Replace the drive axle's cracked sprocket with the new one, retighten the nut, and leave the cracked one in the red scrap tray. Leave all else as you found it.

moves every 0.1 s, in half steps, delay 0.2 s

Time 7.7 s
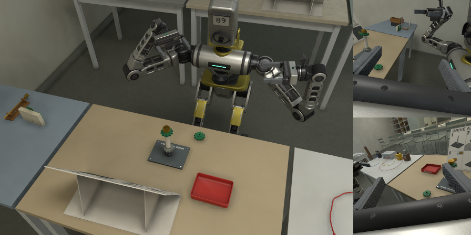C547 R495690524542507410409506458110e432746566 L586703502401507515516508598110e646769507

hold
R500498500 L500498500
R500490500e500488500 L500490500e500488500
R500478500e500478500 L500478500e500478500
R500466500e500468500 L500466500e500468500
R500458500e500458500 L500458500e500458500
R500450500e500450498 L500450500e502450498
R500450500e500450498 L500450500e502450498
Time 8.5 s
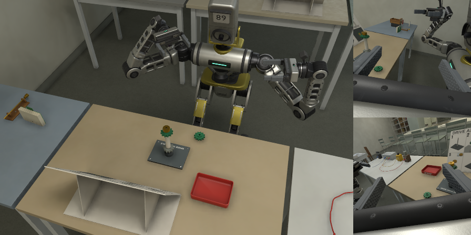C547 R495685524542507410409506458110e432741566 L586698502401507515516507598110e646765507

R500454500e500454498 L500452500e502454498
R500460500e500460500 L500460500e500460500
R500462500e500462500 L500462500e498462500
R500460500e500460500 L500460500e498462500
R500458500e500458500 L500458500e500460500
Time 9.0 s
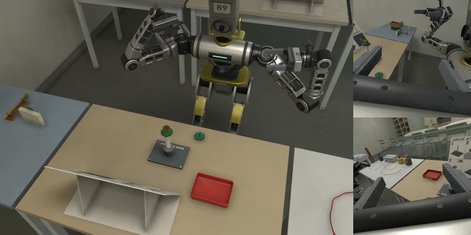C547 R495673524542507410409506458110e432728566 L586686502401507515516507598110e647752506

R500460500e500460500 L500462500e500462502
R500460500e500460502 L500462500e500462502
R500460500e500460500 L500460500e500460500
R500460500e500460500 L500458500e500458500
R500458500e500458500 L500456500e500456500
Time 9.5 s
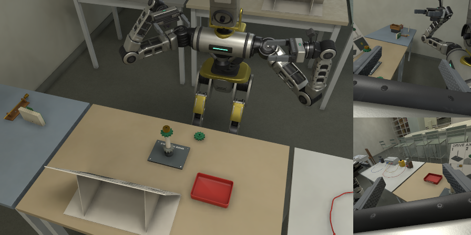C547 R495661524542507410409506458110e432716566 L586674502401507515516507598110e647741507

R500456500e500456500 L500456500e500458500
R500458500e500458500 L500460500e500460500
R500462500e500462500 L500462500e500462500
R500462500e500462500 L500462500e500462500
R500464500e500464500 L500462500e500462500
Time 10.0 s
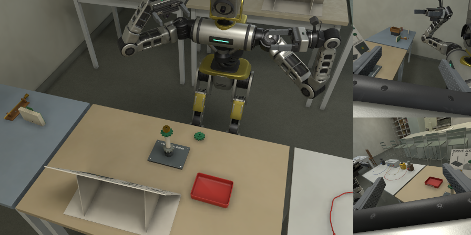C547 R495649524542507410409506458110e432705566 L586662502401507515516507598110e647729506

R500468500e500468502 L500468500e498468502
R500478500e500478504 L500478500e498478506
R500490500
L500498500
hold
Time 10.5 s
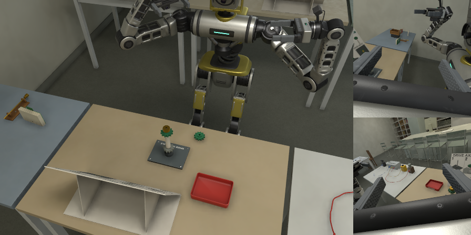C547 R495640524542507410409506458110e432696566 L586653502401507515516507598110e647720507

hold
hold
hold
B506500503
B520500510
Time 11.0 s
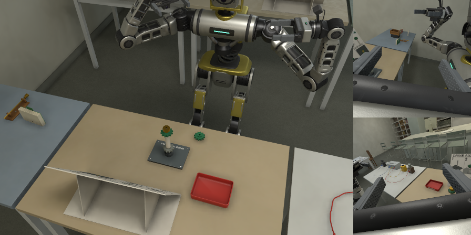C547 R495640524542507410409506458110e432696566 L586653502401507515516507598110e647720507

B535501518
B545501522
B547501523
B540500519
B525500513
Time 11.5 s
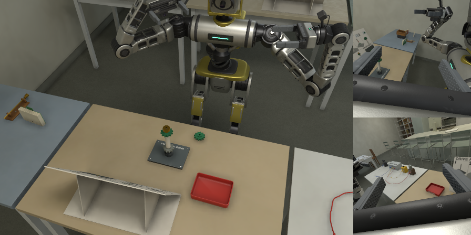C547 R495640505547507412412506453110e429696548 L586653488401507510510507599110e647719499

hold
hold
hold
hold
hold
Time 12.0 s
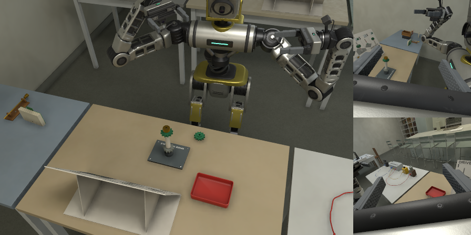C547 R495640496550507414413506450110e428696531 L587653481400507507507508599110e647719491

hold
R496516488510510496460
R493536472520520491460
R489556458530530485460
R486572450541540481481
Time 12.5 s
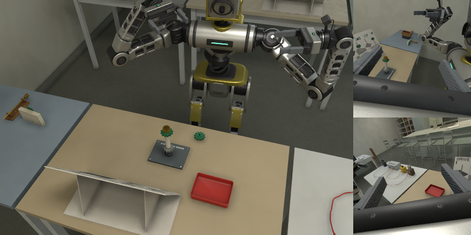C547 R494643493546511412411511455090e428695532 L587653481400507507507507599110e647719492

R484580445545544479500
R484584443545546477500e511478480
R484584443547546477500e508468488 Le500500500
R486584448547546477500e504462492
R486584450547546477500e510456490
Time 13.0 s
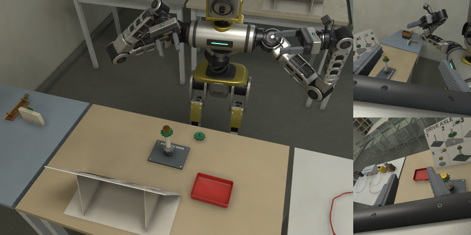C547 R490664479515541410407538502055e428691530 L587653481400507506507507599110e647719491

R488584450547546477500e517460482
R488584450547546477500e521462479
R489582452547544477500e521464479
R489582454547544477500e527480469
R491582454547546477500e533492461
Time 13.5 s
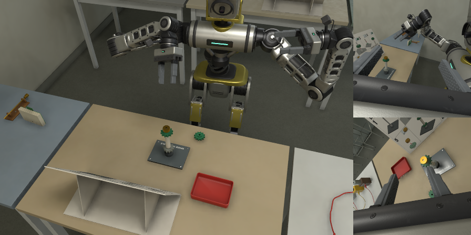C547 R486687464492576435430542558055e432681526 L587653481400507506507507599110e647719491

R495580454547546477500e537500457
R495576456545544477500e541506455
R497574458543542479500e543506457
R497566462539538481500e545510457
R499548470528530485500e537512467
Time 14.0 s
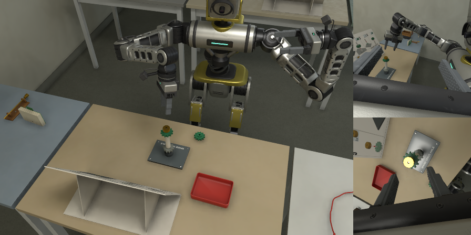C547 R484709452492597479471518594055e441678515 L587653481400507506507507599110e647719491

R499532480518520491500e527510479
R498514490508510496500
R500504498502502498500
hold
hold
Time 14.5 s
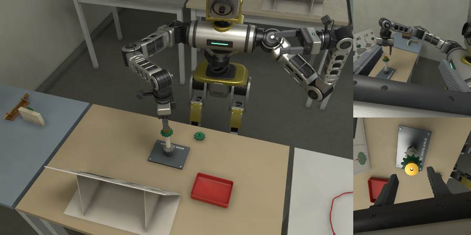C547 R484719446500600500492500600055e450681508 L587653481400507507507507599110e647719491

R500512498
R500526498
R500532498
R500532500
R500530500
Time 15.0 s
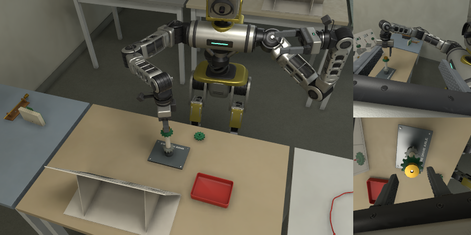C547 R484723446500600500492500600055e449682508 L587653481400507507507507599110e647719491

R500522500
R500512500
hold
hold
hold
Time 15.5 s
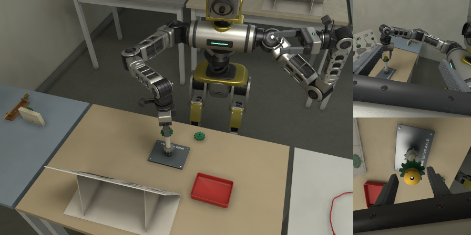C547 R484729446500600500492500600055e449685508 L587653481400507507507507599110e647719491

R500500500500500500460
R500500500500500500460
R500500500500500500460
hold
R500500500500474500500
R500500500500428500500
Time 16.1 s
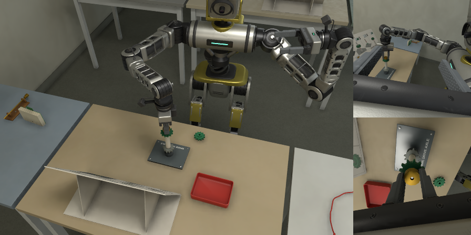C547 R484729446500600500492500600027e449685508 L587653481400507507507507599110e647719491

R500500500500394500500
R500500500500384500500
R500500500500384500500
R500500498500384500500
R500500498500384500500
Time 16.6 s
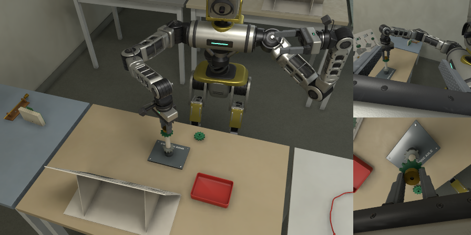C547 R484729446500600500438500579027e449685508 L587653481400507507507507599110e647719491

R500500498500384500500
R500500500498384500500
R500500500498384500500
R500500498498384500500
R500500498498384500500
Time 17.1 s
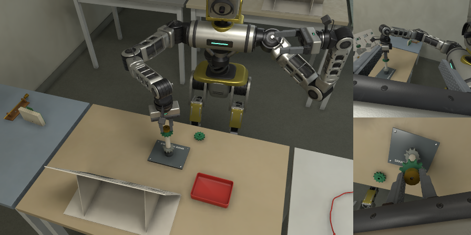C547 R484728446500600500405500470027e449686508 L587653481400507507507507599110e647719491

R500500498498384500500
R500500500498384500500
R500500500498384500500
R500500500498384500500
R500500500498384500500
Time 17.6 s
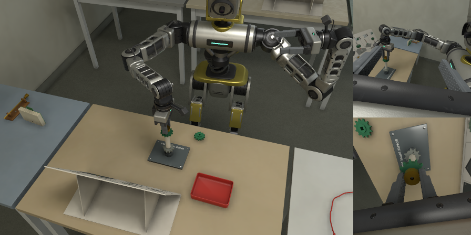C547 R484728446500600500473500404027e449686508 L587653481400507507507507599110e647719491

R502500500500382500500
R502500500500382500500
R500500500500384500500
R500500500500384500500
R500500500500384500500
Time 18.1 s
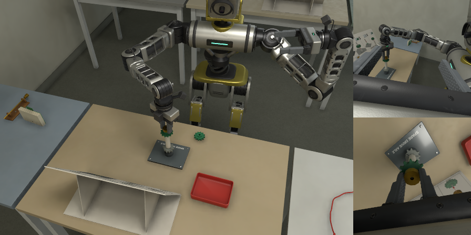C547 R484728446500600500582500442027e449686507 L587653481400507507507507599110e647719491

R500500500500410498500
R500500500500458498500
R500500500500490500500
hold
hold
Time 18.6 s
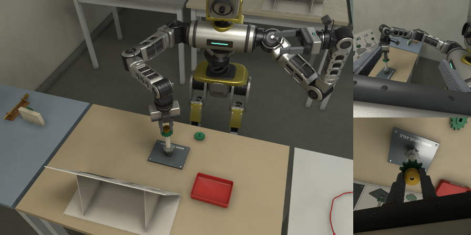C547 R484728446500600500598500522027e449686508 L587653481400507507507507599110e647719491

R500500500500500500514
hold
hold
hold
R500500500500526498500
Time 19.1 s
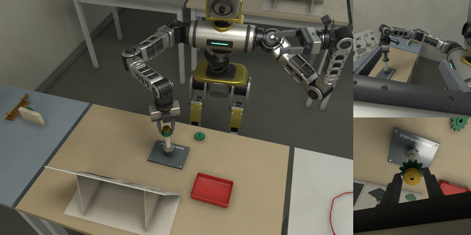C547 R484728446500600500597500523041e449686508 L587653481400507507507507599110e647719491

R500500500500570498500
R500500500500600500500
R500500500500610500500
R500500500500612500500
R500500500500610500500
